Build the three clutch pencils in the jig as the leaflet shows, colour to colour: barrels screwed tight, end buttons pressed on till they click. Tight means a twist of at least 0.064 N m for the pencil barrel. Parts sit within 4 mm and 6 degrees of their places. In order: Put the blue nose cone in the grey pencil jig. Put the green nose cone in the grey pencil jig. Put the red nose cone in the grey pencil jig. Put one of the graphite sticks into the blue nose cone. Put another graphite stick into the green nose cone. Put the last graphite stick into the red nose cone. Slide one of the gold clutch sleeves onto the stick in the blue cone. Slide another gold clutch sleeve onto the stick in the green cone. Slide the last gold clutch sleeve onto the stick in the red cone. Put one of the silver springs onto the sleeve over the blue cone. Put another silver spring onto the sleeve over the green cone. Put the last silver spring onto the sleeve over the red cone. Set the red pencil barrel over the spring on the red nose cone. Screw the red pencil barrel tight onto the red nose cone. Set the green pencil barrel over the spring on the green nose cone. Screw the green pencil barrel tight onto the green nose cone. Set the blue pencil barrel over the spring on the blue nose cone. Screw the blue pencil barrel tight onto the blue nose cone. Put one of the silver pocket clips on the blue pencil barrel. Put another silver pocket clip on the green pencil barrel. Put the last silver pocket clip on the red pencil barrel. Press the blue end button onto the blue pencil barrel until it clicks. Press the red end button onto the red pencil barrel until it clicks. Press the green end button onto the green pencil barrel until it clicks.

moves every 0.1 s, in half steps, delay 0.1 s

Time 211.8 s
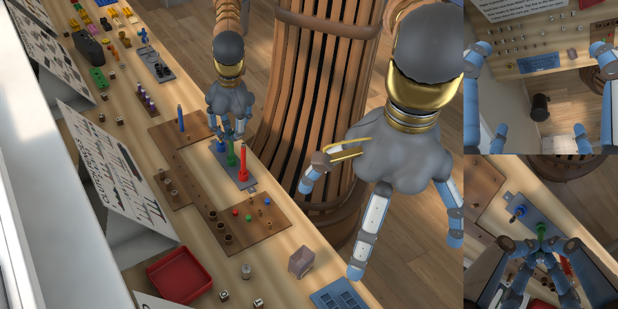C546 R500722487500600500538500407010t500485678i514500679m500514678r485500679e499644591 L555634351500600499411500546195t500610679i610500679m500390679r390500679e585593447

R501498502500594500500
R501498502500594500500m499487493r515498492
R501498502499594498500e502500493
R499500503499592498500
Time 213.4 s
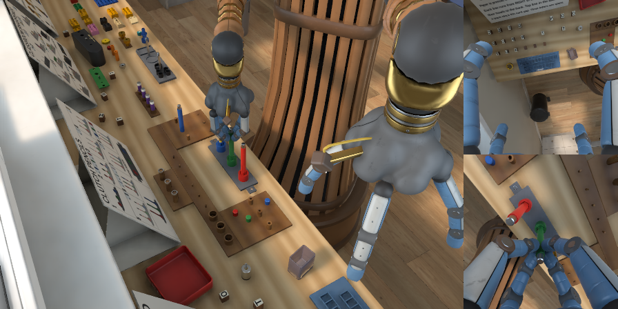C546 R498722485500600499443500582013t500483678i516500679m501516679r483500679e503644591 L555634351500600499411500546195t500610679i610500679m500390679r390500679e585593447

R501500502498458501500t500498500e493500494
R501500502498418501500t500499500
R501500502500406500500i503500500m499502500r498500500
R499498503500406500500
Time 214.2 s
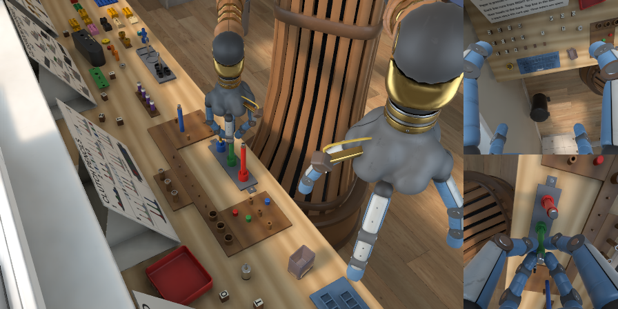C546 R499722485500600499401500488019t500481678i520500679m500519679r480500679e502644591 L555634351500600499411500546195t500610679i610500679m500390679r390500679e585593447

R501500502500408500500
R499500503500408500500e493500494
R499498503500406500500t500499501
R501498502500406500500
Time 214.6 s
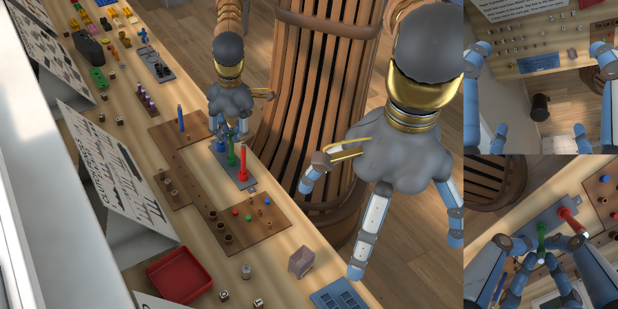C546 R500722486501600500433500425019t500481678i520500679m500519679r480500679e500644591 L555634351500600499411500546195t500610679i610500679m500390679r390500679e585593447

R499498503500408500500
R501500502500408500500
R501500502500406500500
R499498503500406500500
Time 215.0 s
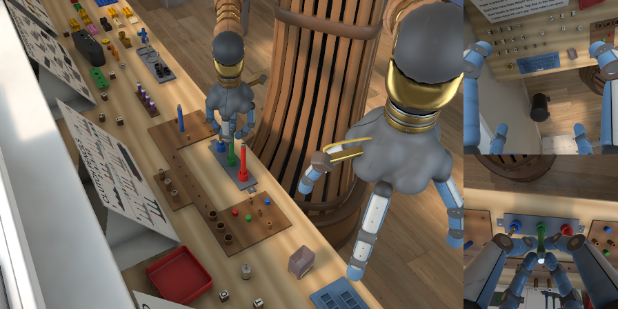C546 R500722486501600500490500401020t500480679i520500679m500520679r480500679e500644591 L555634351500600499411500546195t500610679i610500679m500390679r390500679e585593447

R499498503500408500500
R501498502500408500500e493498494
R501498502500406500500
R500498504500406500500
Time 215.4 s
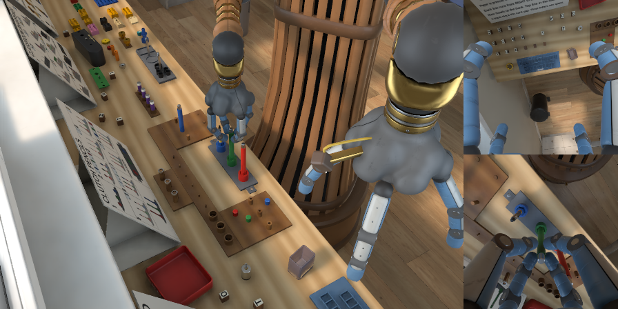C546 R500722487501600501558500419020t500480679i520500679m500520679r480500679e498644591 L555634351500600499411500546195t500610679i610500679m500390679r390500679e585593447

R499498503500408500500
R501498502500408500500
R501498502498406501500
R499500503498406501500e490500497
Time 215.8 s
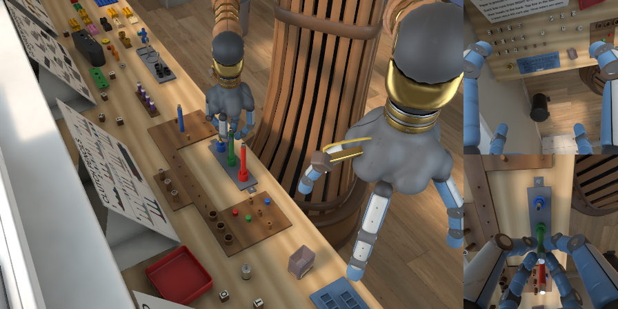C546 R499722487500600502597500477020t500480679i520500679m500520679r480500679e497644590 L555634351500600499411500546195t500610679i610500679m500390679r390500679e585593447

R499500503500404500500
R501498502500404500500
R501498502500404500500e490498495
R501498502500408500500t500504500i496500500m500497501r504500500
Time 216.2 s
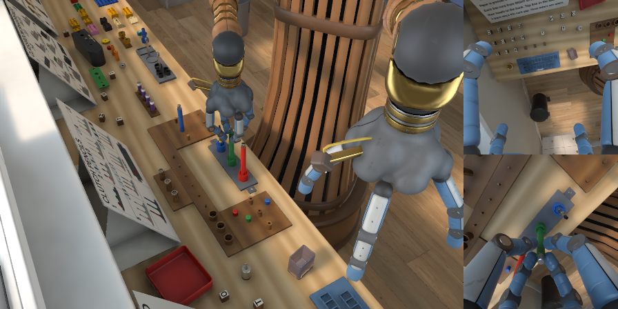C546 R498722487499600501587500549020t500480679i520500679m500520679r480500679e495643591 L555634351500600499411500546195t500610679i610500679m500390679r390500679e585593447

R501498502499426498500t500506500i495500500m500496501r506500500
R501498502499450498500t500506500i495500500m500495500
R499498503498476501500t500506499i494500499m500493499r507500499
Rt500502498i497500498m500497498r503500498
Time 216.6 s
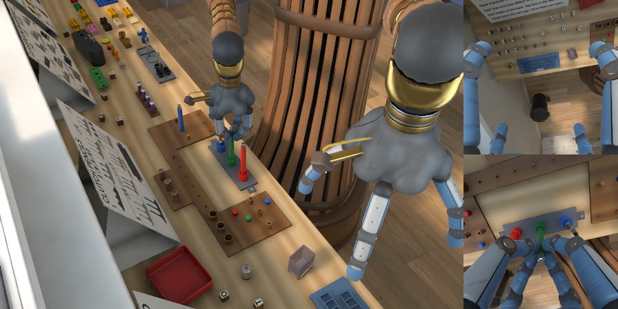C546 R498722486499600500546500589012t500485680i516500680m500517680r484500680e492643590 L555634351500600499411500546195t500610679i610500679m500390679r390500679e585593447

R501500504500500500500t500506496i492500495m500491495r509500495
Rt500509494i487500492m500486491r514500491
Rt500511494i485500491m500484491r516500491
hold
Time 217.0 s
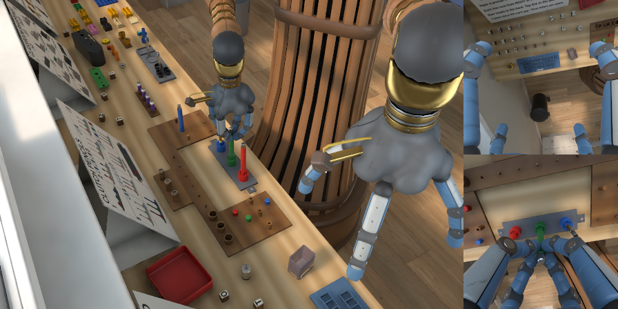C546 R498722487499600500545500589010t500486679i515500679m500515679r485500679e492643590 L555634351500600499411500546195t500610679i610500679m500390679r390500679e585593447

hold
R499498503500542500500
R499498503500584500500
R501498502500598500500
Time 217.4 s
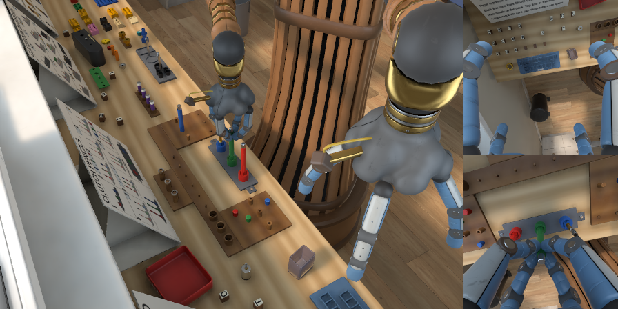C546 R498722487499600501556500583009t500486678i515500678m500515679r486500679e493643590 L555634351500600499411500546195t500610679i610500679m500390679r390500679e585593447

R501498502500598500500
R501498502500596500500
R501500502500594500500
R499500503500594500500e511502494
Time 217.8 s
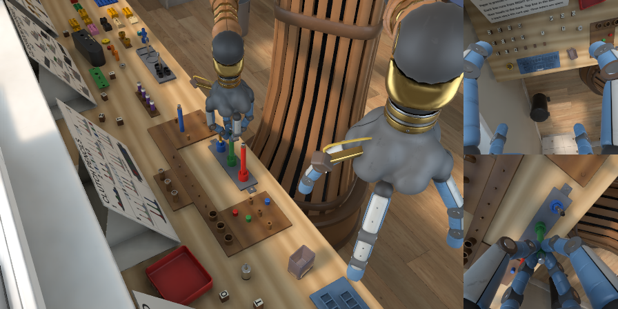C546 R499722487500600501599500514009t500486678i515500678m500515679r486500679e497644591 L555634351500600499411500546195t500610679i610500679m500390679r390500679e585593447

R499498503500596500500
R499498503500596500500
R499500503502594499500
R501500504502594499500
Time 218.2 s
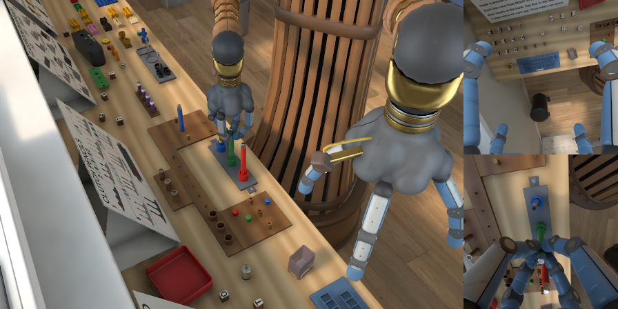C546 R500722487500600500583500444009t500486679i515500678m500515679r486500679e498644591 L555634351500600499411500546195t500610679i610500679m500390679r390500679e585593447

R501498504500594500500
R499498503500592500500
R499498503500592500500
R501500502500592500500e505500492
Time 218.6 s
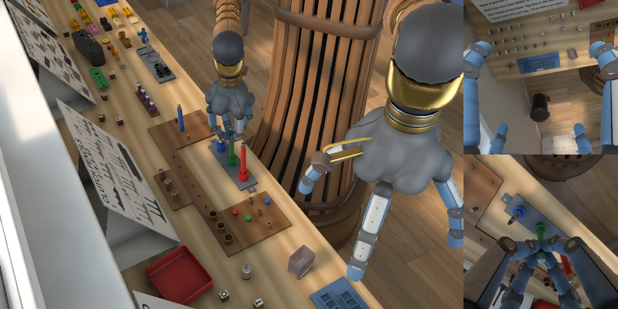C546 R500722487501600500534500406009t500486679i515499678m500515679r486500679e499644591 L555634351500600499411500546195t500610679i610500679m500390679r390500679e585593447

R501500502500594500500
R501500504500594500500
R499498503500592500500
R501498502500592500500
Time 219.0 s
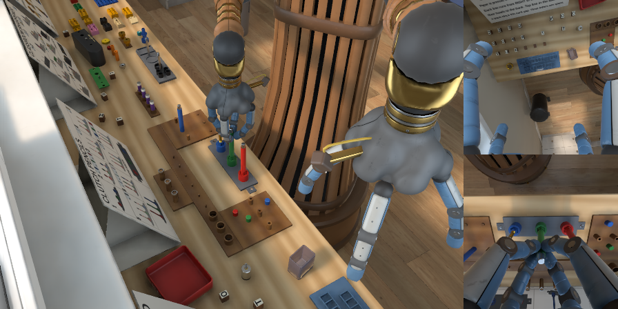C546 R500722486501600500463500407009t500486679i515499678m500515679r486500679e500644591 L555634351500600499411500546195t500610679i610500679m500390679r390500679e585593447

R501498502500594500500
R499498503499594498500
R499498503499592498500
R501500502500592500500
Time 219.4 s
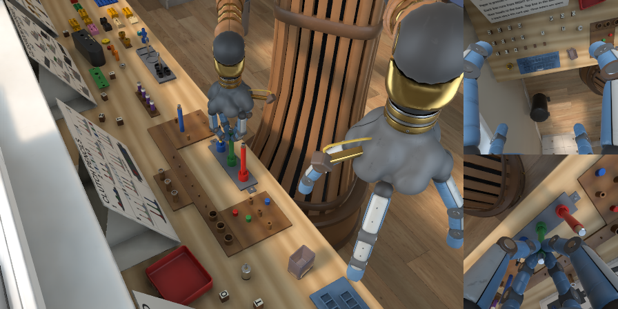C546 R500722485501600499411500454009t500486679i515499678m500515679r486500679e501644591 L555634351500600499411500546195t500610679i610500679m500390679r390500679e585593447

R501500502500594500500
R499500503500594500500i486502492m497485491r515498491e500500494
R499500503500592500500
R501500502500592500500i485505492m495485492r514496492
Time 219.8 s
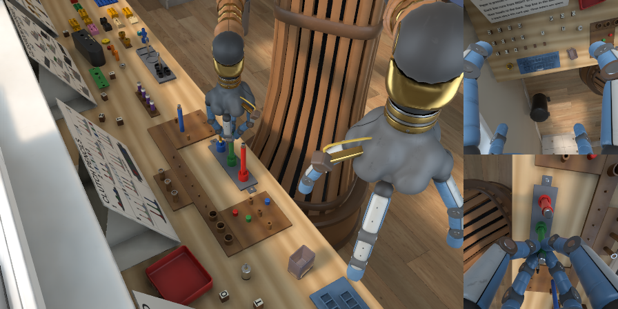C546 R499722485500600499403500524009t500486679i515498678m503515679r487501679e502644591 L555634351500600499411500546195t500610679i610500679m500390679r390500679e585593447

R499500503500594500500
R499500503500594500500i485508492m492485492r514493492
R500500504500594500500
R500500504500572500500t501510495i487511493m489486492r514489492
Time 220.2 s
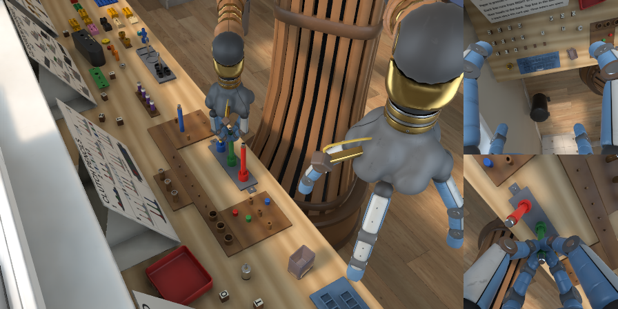C546 R498722485500600499442500582008t500486678i513495678m505514678r486505678e503644591 L555634351500600499411500546195t500610679i610500679m500390679r390500679e585593447

R499500503500534500500t501510494i489513493m487486492r515487491
hold
R501500502
hold
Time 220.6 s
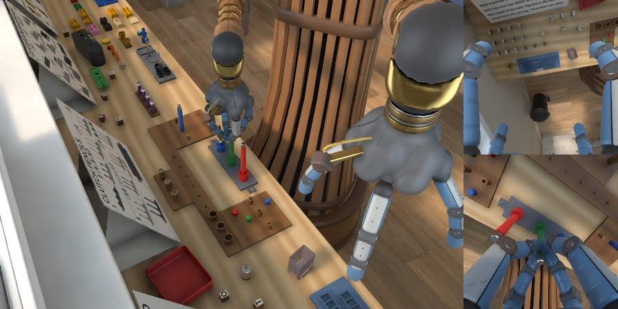C546 R498722486500600500472500596008t500486679i513497677m505513678r486505679e503644591 L555634351500600499411500546195t500610679i610500679m500390679r390500679e585593447

R499498503
hold
hold
Rt501512494i489506494m490488493
R501500502500490500500
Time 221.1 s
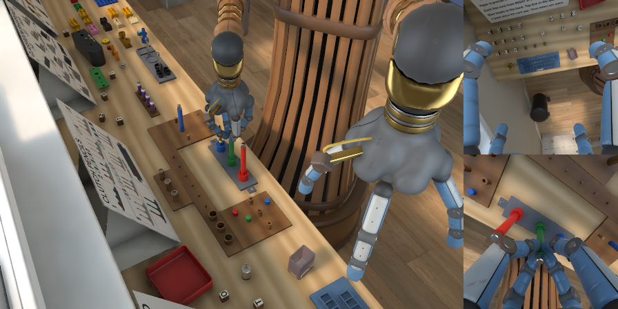C546 R498722486500600500471500596009t500485679i513501678m502513678r486504679e503644591 L555634351500600499411500546195t500610679i610500679m500390679r390500679e585593447

R500502500500462500500t501513493i490500495m493489493
R500502500498450501500t501508496i495498498m499494497r509496495
R498502501498470501500t500502499i500498500m502499500r502500499
Rt500499500i502499501m503501501r500501500
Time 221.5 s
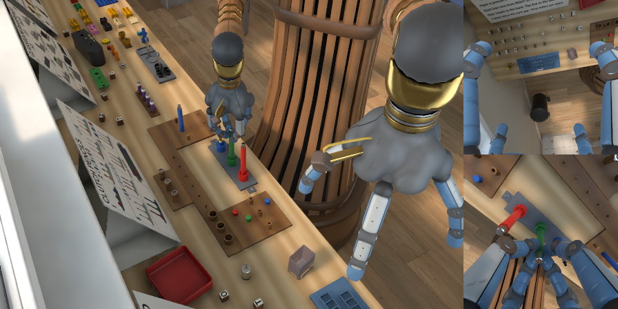C546 R498722485500600499451501587009t500484680i511507677m495512678r485502679e503644591 L555634351500600499411500546195t500610679i610500679m500390679r390500679e585593447

Ri503499500m503502500r499501499
Rt500498500i503499500m502503500r498500500
Rt500498499i503499499m501503499r497500499
R501498502t500494499i508497500m501508500r493499500
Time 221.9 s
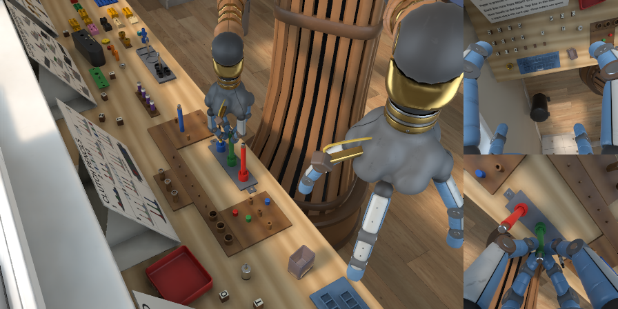C546 R498722485500600499447501585013t500482680i514507677m497515678r484503679e503644591 L555634351500600499411500546195t500610679i610500679m500390679r390500679e585593447

R501494502t500495499i507496501m502507500r494498500
R501486502t500497500i506496502m502506501r495497501
R500472504i503497502
R500460504500488500500t500501500i501498501m501501501
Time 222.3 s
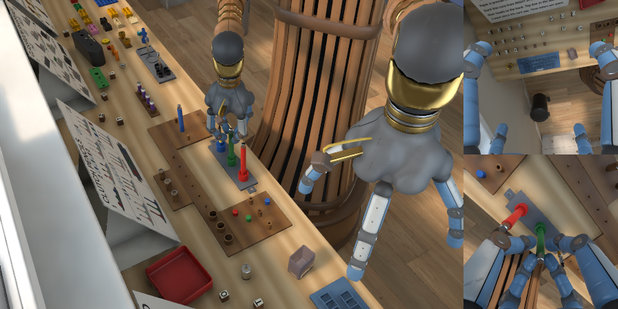C546 R498720485500600499447501585026t500476679i522502678m499522678r478501679e503644591 L555634351500600499411500546195t500610679i610500679m500390679r390500679e585593447

R501448502500458500500
R494446507502434499500i500499500
R477454519502426499500
R460468536500426500500
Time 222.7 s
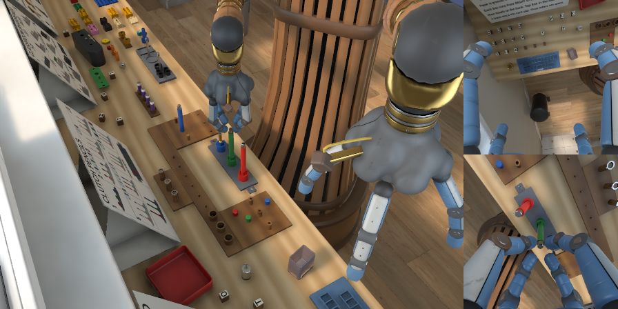C546 R498711485500600499426501567026t500477679i522501679m500523679r477500679e503644591 L555634351500600499411500546195t500610679i610500679m500390679r390500679e585593447

R442482556500426500500e469496542
R427492568500426500500
R421500573500426500500
R421508573500426500500
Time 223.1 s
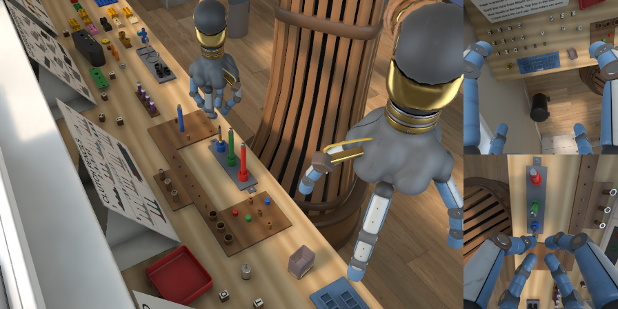C546 R487706496500600499401501515026t500477679i522500679m500523679r477500679e496643602 L555634351500600499411500546195t500610679i610500679m500390679r390500679e585593447

R422514572500426500500e453482556
R425518569501426502500e444478555
R432522562501424502500e443474552
R443526554500426500500e442472543
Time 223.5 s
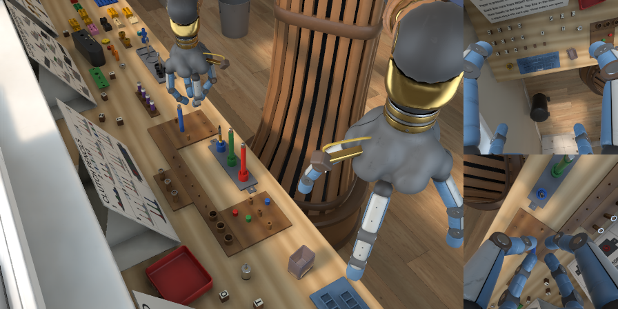C546 R470709511501600499409500459026t500477679i522500679m500523679r477500679e485639616 L555634351500600499411500546195t500610679i610500679m500390679r390500679e585593447

R455530545500426500500e438472534
R468528534500426500500e436472524
R484520519500426500500e438474511
R495514508500438500500e448478503
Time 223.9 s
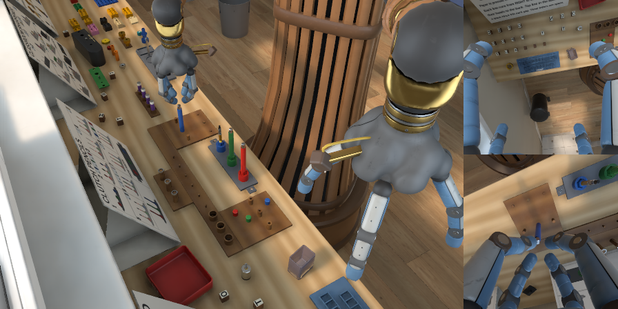C546 R460716522501600500452501412026t500477679i522500679m500523679r477500679e468630626 L555634351500600499411500546195t500610679i610500679m500390679r390500679e585593447

R500506504500468500500
hold
R503498501498500501500
hold
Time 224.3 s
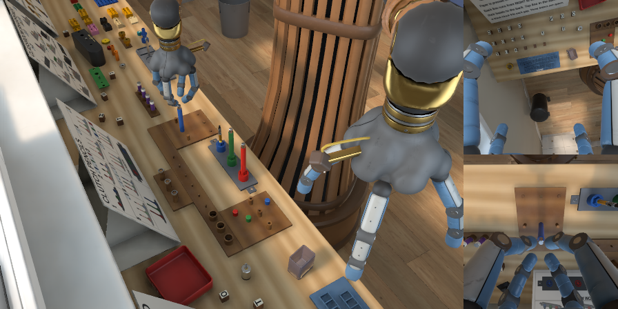C546 R459717523501600501472501404026t500477679i522500679m500523679r477500679e464629626 L555634351500600499411500546195t500610679i610500679m500390679r390500679e585593447

hold
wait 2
R503498501
hold
hold
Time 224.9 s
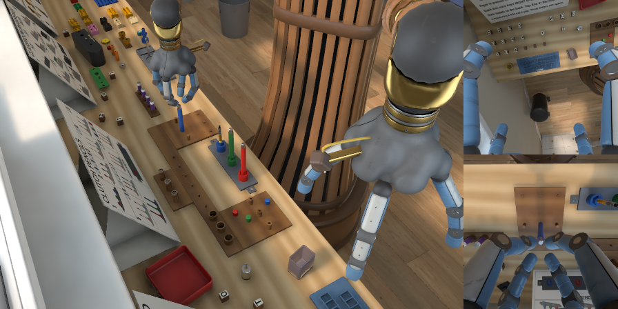C546 R460717523501600500472500404026t500477679i522500679m500523679r477500679e464629626 L555634351500600499411500546195t500610679i610500679m500390679r390500679e585593447

R502514499
R500532500
R501542502
R501544504
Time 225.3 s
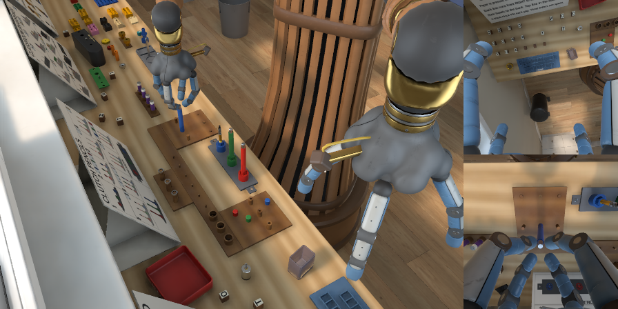C546 R459722523501600500472500404026t500477679i522500679m500523679r477500679e465629626 L555634351500600499411500546195t500610679i610500679m500390679r390500679e585593447

R501536504
R501524504t500503500i497500500m500497500r503500500
R503510503t500506500i495500500m500495500r505500500
R503502503500500500500m500495500r506500500
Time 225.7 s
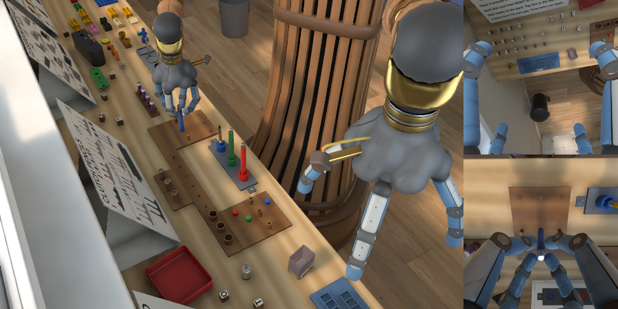C546 R460729523501600500472500404021t500480679i521500679m500521679r479500679e467631624 L555634351500600499411500546195t500610679i610500679m500390679r390500679e585593447

Rt500506500i495500500m500494500r506500500
Rt500506500i495500500m500494500r506500500
Rt500506500i495500500m500494500r506500500
R502498499t500501499i497500500m500499499r502500499
